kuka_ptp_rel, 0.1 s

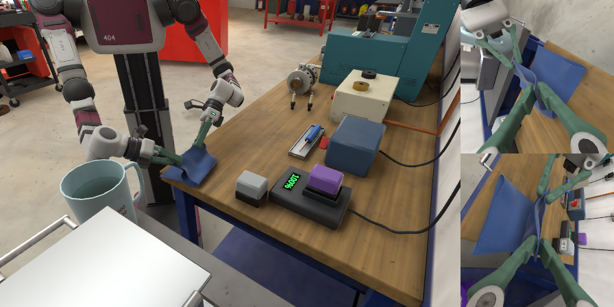R joints 41 -8 32 -120 71 -158, 467 128 949, -9 85 -52, 49 49 72, 3. L joints -13 29 106 -116 50 -99, 389 200 949, 62 -49 -61, -76 -18 -62, 3. Torso joints 875. Camera 1132 157 1453, -79 16 -59, 20 98 0

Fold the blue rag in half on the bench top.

R: PTP_REL {A1 -0.40, A2 0.38, A3 -0.90, A4 1.37, A5 0.21, A6 -1.27}
R: GRIP(5.6)
L: PTP_REL {A1 -0.38, A2 -0.92, A3 0.04, A4 -0.71, A5 0.15, A6 -2.21}
L: GRIP(0.0)
